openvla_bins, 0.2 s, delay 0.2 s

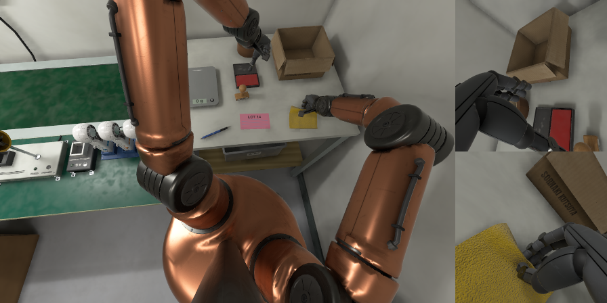R 335 -179 839, 0 35 94, 2 -93 35, 6, tips 14 34 100, 17 50 103, 4 55 104, -11 54 102. L 109 -320 675, 0 36 93, -63 72 -28, 81, tips 13 10 103, 18 -89 104, 3 -89 105, -11 -90 102. Camera 1528, 0 -36 -93

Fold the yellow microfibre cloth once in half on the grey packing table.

128 130 128 128 128 128 0 128 130 128 128 127 128 128 127 128 128 127 128 128 128 128 128 128 128 255 128 128 128 128 128 128 128 128 128 128 128 128
